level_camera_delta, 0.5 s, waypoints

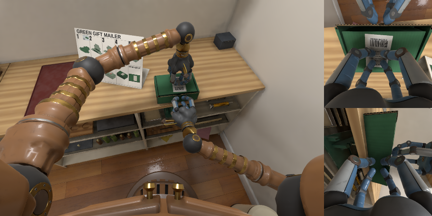R 104 661 467, -9 27 96, 69 -68 25, 30, tips 0 -25 179, 23 0 178, 0 24 178, -24 0 179. L 95 610 581, 0 100 0, -60 1 -80, 28, tips 0 24 179, 24 0 178, 0 -24 178, -23 -1 178. Base. Head 1 57. Camera 704, 0 84 54, 100 0 0

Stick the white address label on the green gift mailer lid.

R500501504500500500501t500500499i503500501m500500500r500500499 L502499479498500500499t500500500i500500500m500501500r500500501 B500500500
